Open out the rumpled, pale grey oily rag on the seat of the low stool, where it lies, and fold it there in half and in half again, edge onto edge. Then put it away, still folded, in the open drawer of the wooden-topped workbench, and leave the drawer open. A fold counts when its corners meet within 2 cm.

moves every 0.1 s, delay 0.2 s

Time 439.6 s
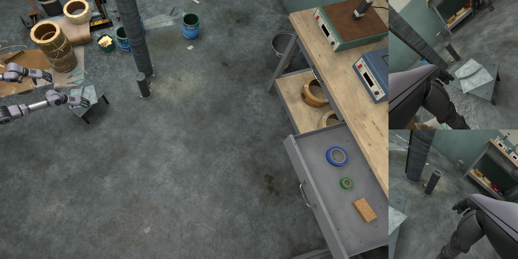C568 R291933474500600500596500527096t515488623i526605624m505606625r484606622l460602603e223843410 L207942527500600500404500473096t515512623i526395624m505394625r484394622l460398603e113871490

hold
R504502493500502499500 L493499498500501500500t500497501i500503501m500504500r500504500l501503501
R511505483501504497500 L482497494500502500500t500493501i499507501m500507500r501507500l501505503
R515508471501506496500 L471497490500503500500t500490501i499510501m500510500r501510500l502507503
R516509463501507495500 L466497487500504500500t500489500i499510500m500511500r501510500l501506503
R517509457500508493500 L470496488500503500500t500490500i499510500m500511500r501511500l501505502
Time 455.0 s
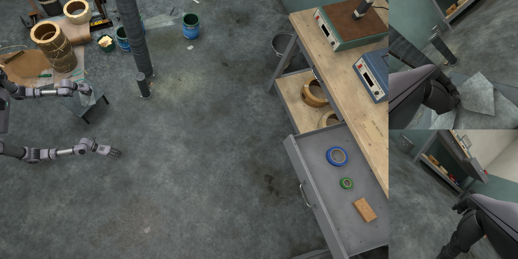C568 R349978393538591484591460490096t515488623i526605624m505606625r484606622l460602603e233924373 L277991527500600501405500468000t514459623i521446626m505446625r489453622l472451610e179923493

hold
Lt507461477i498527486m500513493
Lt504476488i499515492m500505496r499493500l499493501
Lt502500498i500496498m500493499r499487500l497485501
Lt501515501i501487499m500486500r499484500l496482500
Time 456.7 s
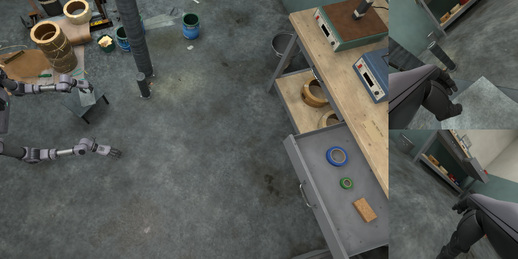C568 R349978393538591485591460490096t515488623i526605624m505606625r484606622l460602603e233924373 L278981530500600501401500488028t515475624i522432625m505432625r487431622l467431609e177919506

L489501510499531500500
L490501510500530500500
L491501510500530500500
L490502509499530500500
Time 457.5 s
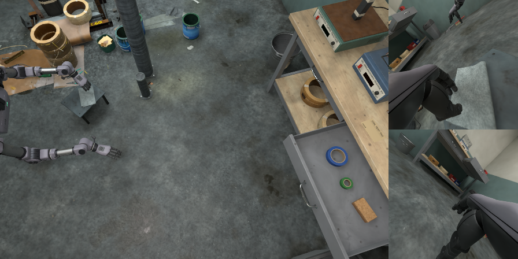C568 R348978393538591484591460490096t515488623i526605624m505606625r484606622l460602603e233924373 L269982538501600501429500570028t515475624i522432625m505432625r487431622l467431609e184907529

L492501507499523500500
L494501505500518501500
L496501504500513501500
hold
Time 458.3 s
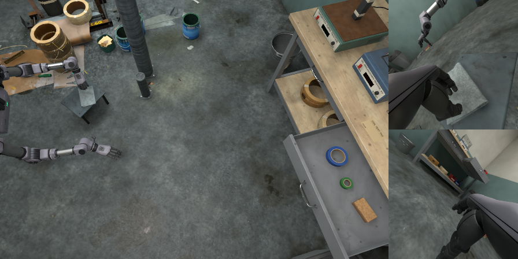C568 R348978393538591484591460490096t515488623i526605624m505606625r484606622l460602603e233924373 L265982542500600500467500594028t515475624i522432625m505432625r487431622l467431609e194907530

L505522498500501500500
L504522498
L502518499
L500514500
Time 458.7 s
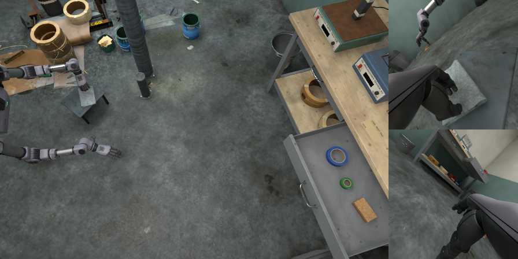C568 R348978393538591484591460490096t515488623i526605624m505606625r484606622l460602603e233924373 L266990542500600499469501595028t515475624i522432625m505432625r487431622l467431609e201911526

L499507501
hold
L499502500
Lt500498500i500501500r500503500l501503500
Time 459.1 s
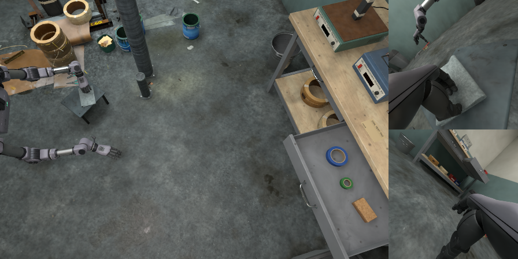C568 R348978393538591484591461490096t515488623i526605624m505606625r484606622l460602603e233924373 L267994542501600500469501595028t515474624i522432625m505432625r487431622l467431609e203911524

Lt501491498i500504499m500502500r500505500l501505500
Lt502477493i499512497m500506499
Lt504464484i498520494m500510497r500503500
Lt505465481i498520492m500511496r500503500l500502500
Lt504473485i498519493m500510497r500504500l501503500
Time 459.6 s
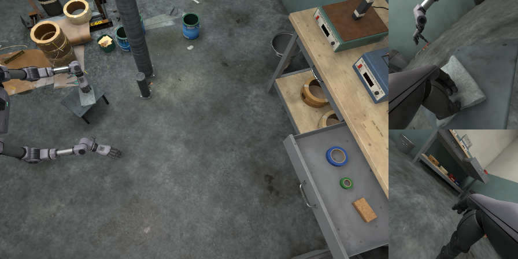C568 R348978393538591485591461490096t515488623i526605624m505606625r484606622l460602603e233924373 L266994542501600500469500595008t516460620i522439624m505436624r488436622l468435609e203911524

Li498520492l501504500
L499499500t505474485i498522492m500510497r500503500l501504500
L500495497t505473484i498523491m500512496r500504500l501504500
L502489493i498524490
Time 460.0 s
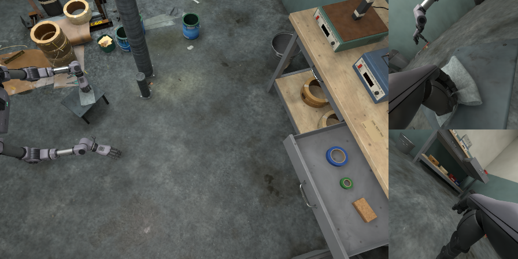C568 R348978393538591484591461490096t515488623i526605624m505606625r484606622l460602603e233924373 L266994542501600500469501595000t515454619i522439624m505439624r488440622l469439609e203911524

L503483490t505471482i498525489m500513495r500504500l501503500
L503480488l501503500
L504481487i498525489r500502500
L505484487t506470481m500513494
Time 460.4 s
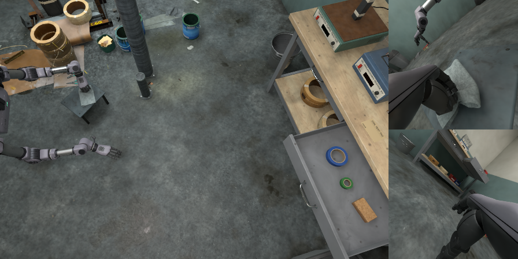C568 R348978393538591485591461490096t515488623i526605624m505606625r484606622l460602603e233924373 L267989538500600500468500595000t515454620i522439625m505440625r488444622l470443609e198911525

L503491492i498526488r500501500
Lm500514494r500501500l500501500
hold
Lt506469481r500501500
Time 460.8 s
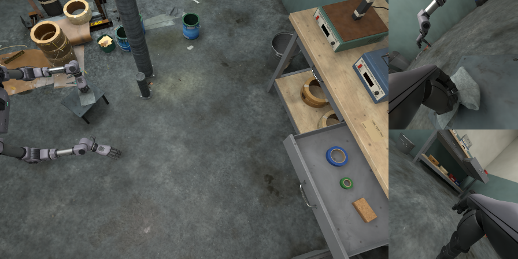C568 R348978393538591484591461490096t515488623i526605624m505606625r484606622l460602603e233924373 L269983534500600500469500595000t515454620i522439625m505440625r489446622l470445609e195911525

hold
Li498527488r500501500
L501499499m500515493l500501500
L502499499t506469480r500501500
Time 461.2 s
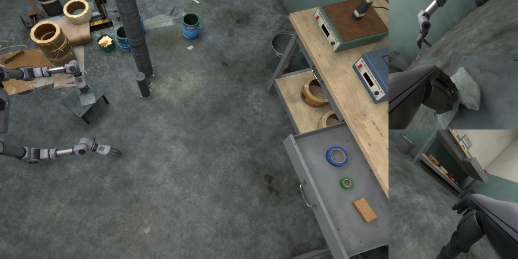C568 R348978393538591484591461490096t515488623i526605624m505606625r484606622l460602603e233924373 L269983534500600500469500595000t515453620i522439626m505440625r489447622l470446609e195911525

Li498528487r500501500
Lm500515493l500501500
hold
Lt506468479r500501500
L501499495
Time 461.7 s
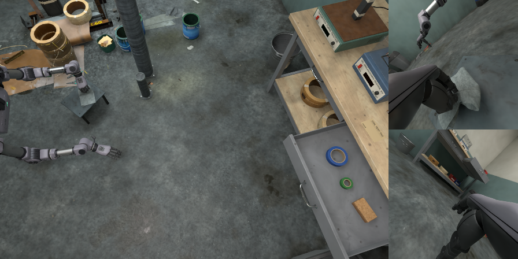C568 R348978393538591484591461490096t515488623i526605624m505606625r484606622l460602603e233924373 L269983534500600500469500595000t515454620i522440626m505441626r489448622l471447609e196911525

L504495486
L507497478
L509503472
L509509471
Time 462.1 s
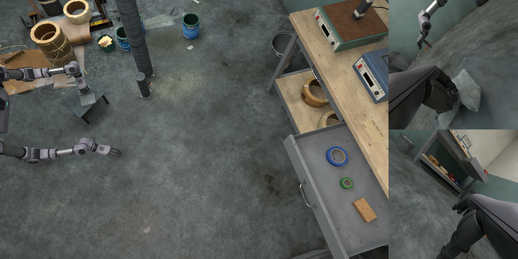C568 R348978394538591485591461490096t515488623i526605624m505606625r484606622l460602603e233924373 L271982529500600500468500595000t515454620i522440626m505441626r489448622l471447609e195913522

L509512474
L507513479
L506511485
L503507491
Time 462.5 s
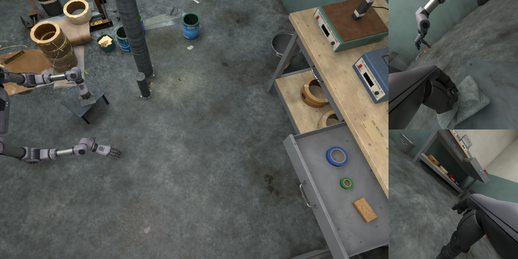C568 R348978393538591484591460490096t515488623i526605624m505606625r484606622l460602603e233924373 L274987518500600500469500595000t515454620i522440626m505441626r489448622l471447609e198918513

L501503496
hold
hold
hold
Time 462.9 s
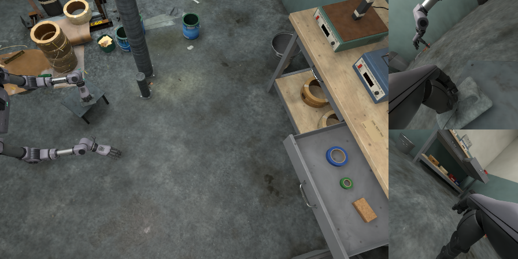C568 R348978393538591484591461490096t515488623i526605624m505606625r484606622l460602603e233924373 L275989515500600500469500595000t515454620i522440626m505441626r489448622l471447609e199919510

Lt505472483i498525489m500513494r500499500l500499500
Lt502490495i499512495m500505497r499492500l498493501
Lt500512503i500498499m500495499r499486500l497487500
Lt500521504i501492500m500491500r499489500l498490500
Lt500523504i501491500m500491500r499490500l499494500
Lt500515502l499494500
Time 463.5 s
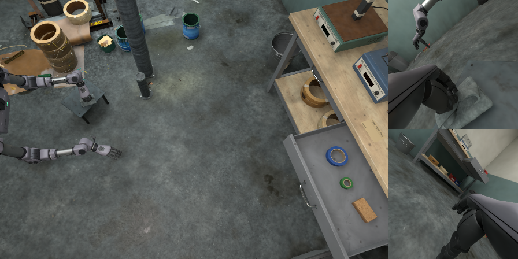C568 R348978393538591484591461490096t515488623i526605624m505606625r484606622l460602603e233924373 L275989515500600500469500595005t515459622i522439625m505438625r488438622l469438610e199919510

Lt500504501i500498500m500499500
Lt500499500
L501493498i500501500
L502481494
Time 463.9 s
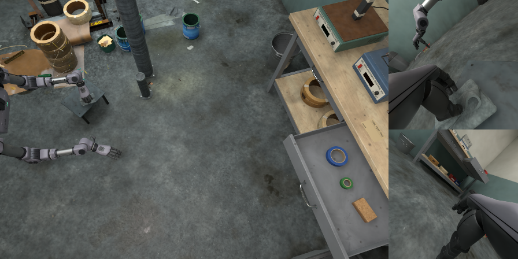C568 R348978393538591484591461490096t515488623i526605624m505606625r484606622l460602603e233924373 L275989515500600500469500595031t515476625i522431626m505431625r487431622l467431609e199919510

L507475492503495502500
L513476493508487506500
L519483494512480509500
L522492497514476510500
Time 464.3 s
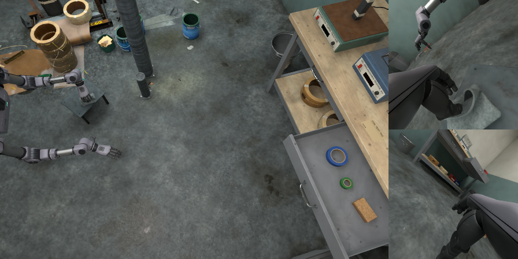C568 R348978394538591485591461490096t515488623i526605624m505606625r484606622l460602603e233924373 L277981513498600503463496593029t515475625i522431626m505432625r487431622l467431609e198920508

L521497499515476511500
L519498500514477510500
L516498501512481508500
L512499502510485507500
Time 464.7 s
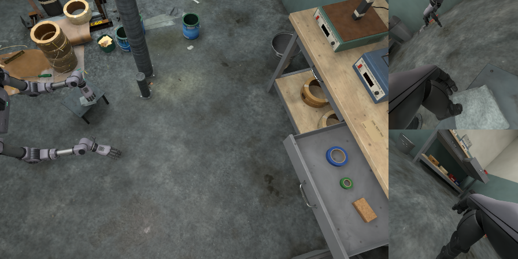C568 R349978393538591484591460490096t515488623i526605624m505606625r484606622l460602603e233924373 L285977513479596519437472572029t515475625i522431626m505432625r487431622l467431609e208923494

L508500501507491504500
hold
L500501500501499501500
hold
